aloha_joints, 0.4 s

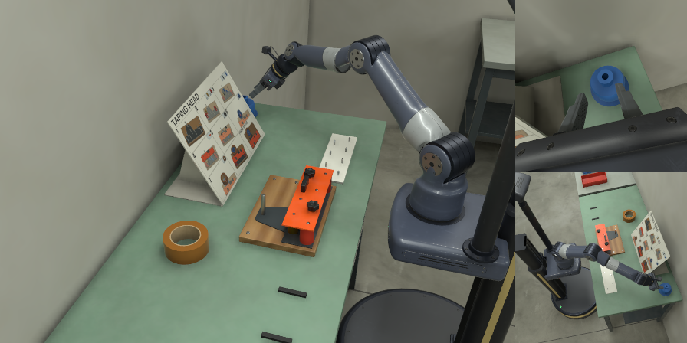R joints 37 65 39 34 44 126, 722 -388 110, 68 -3 -73, -2 -100 2, 46. Torso joints 502. Base. Camera 178 1280 997, 25 -78 -58, -95 -30 -1
[0.644, 1.127, 0.676, 0.593, 0.774, 2.199, 0.42, 0.502, 0.000, 0.000, 0.000]

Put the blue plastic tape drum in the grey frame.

[0.624, 1.207, 0.567, 0.637, 0.702, 2.262, 0.42, 0.502, 0.000, 0.000, 0.000]
